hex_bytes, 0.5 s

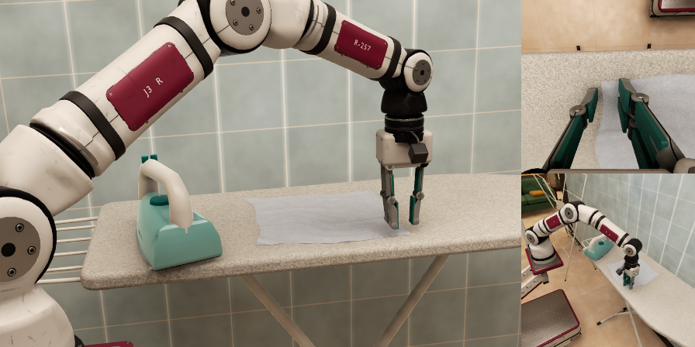R 226 389 1058, 0 100 0, -99 0 -10, 27. Camera 1302, -1 28 96, 100 5 0

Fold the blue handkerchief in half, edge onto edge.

7FE8468BD811809800EC5
